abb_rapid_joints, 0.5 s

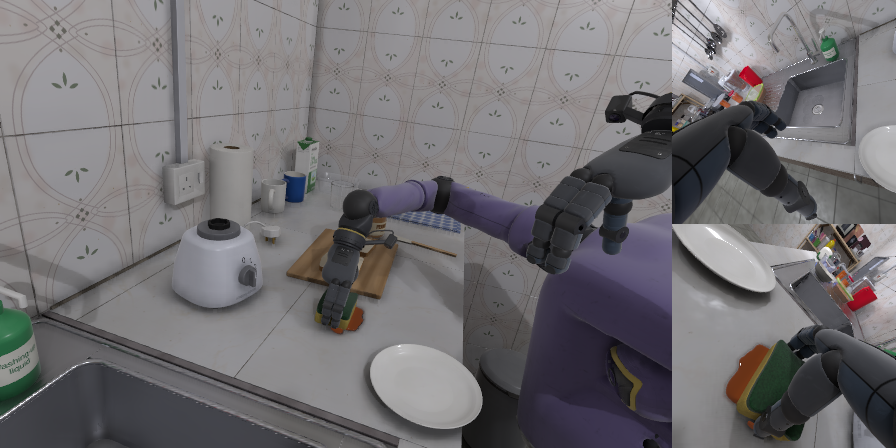R joints -38 90 53 110 105 -57 -32, 483 -424 19, 5 -5 -100, 69 72 0, 80, tips 16 -8 105, 26 88 106, 7 88 106. L joints 133 -3 -64 84 79 -115 82, 449 -61 314, 0 0 -100, -100 0 0, 83, tips 17 11 104, 26 -92 107, 7 -92 107. Torso joints 202. Camera 817 115 436, -46 -81 -36, -89 45 12
T_ROB_R: MoveAbsJ [-38.1,89.5,52.9,110.3,105.1,-57.1,-32.0], vmax, fine, tool0;
T_ROB_R: g_MoveTo 79.7;
T_ROB_R: Set_thumb [15.7,-7.6,104.8];
T_ROB_R: Set_index [26.3,87.6,106.0];
T_ROB_R: Set_middle [7.2,87.7,106.0];
T_ROB_L: MoveAbsJ [133.4,-2.7,-63.7,83.7,79.4,-115.5,82.4], vmax, fine, tool0;
T_ROB_L: g_MoveTo 82.6;
T_ROB_L: Set_thumb [16.8,10.8,104.2];
T_ROB_L: Set_index [26.3,-91.8,106.6];
T_ROB_L: Set_middle [7.2,-91.8,106.6];
Set_torso [202.0];

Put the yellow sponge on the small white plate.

T_ROB_R: MoveAbsJ [-37.3,85.8,53.2,117.7,100.9,-58.3,-26.6], vmax, fine, tool0;
T_ROB_R: g_MoveTo 64.3;
T_ROB_R: Set_thumb [16.3,-2.2,106.2];
T_ROB_R: Set_index [26.3,84.3,106.7];
T_ROB_R: Set_middle [7.2,84.6,106.9];
